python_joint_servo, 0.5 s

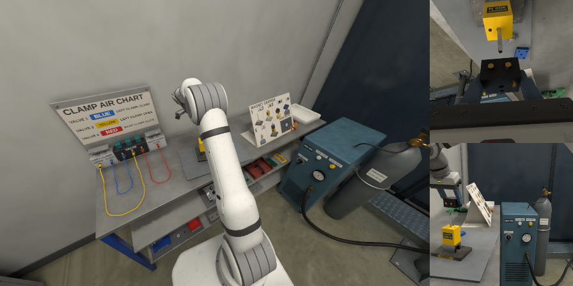R joints 0 38 77 -31 73 111, 671 -106 236, -8 -50 -86, 99 -15 0, 56. Torso joints 548. Camera 2 118 727, 69 -29 -66, -39 -92 0
arm.servo_j([-0.008, 0.662, 1.341, -0.545, 1.276, 1.931])
arm.gripper.move(0.056)
torso.move(0.548)

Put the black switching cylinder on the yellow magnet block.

arm.servo_j([-0.033, 0.682, 1.320, -0.547, 1.292, 1.951])
arm.gripper.move(0.046)
